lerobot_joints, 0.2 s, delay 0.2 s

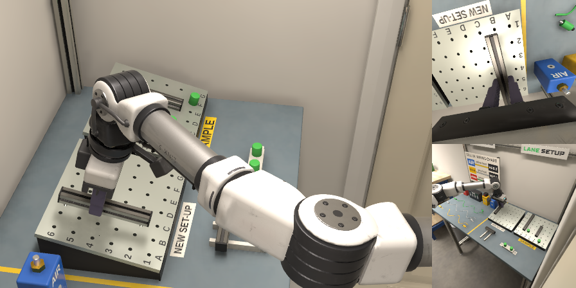R joints -22 101 92 70 89 81 136, 903 -149 110, 25 -3 -97, 8 100 -1, 19. Torso joints 611. Camera 690 610 882, 3 -76 -64, -100 -4 1
{"j1.pos": -22.2, "j2.pos": 101.2, "j3.pos": 92.4, "j4.pos": 70.3, "j5.pos": 88.5, "j6.pos": 80.7, "j7.pos": 135.8, "grip.pos": 17, "t1.pos": 611.2}

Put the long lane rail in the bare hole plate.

{"j1.pos": -21.3, "j2.pos": 100.3, "j3.pos": 93.1, "j4.pos": 68.4, "j5.pos": 89.3, "j6.pos": 79.7, "j7.pos": 137.9, "grip.pos": 0, "t1.pos": 611.3}
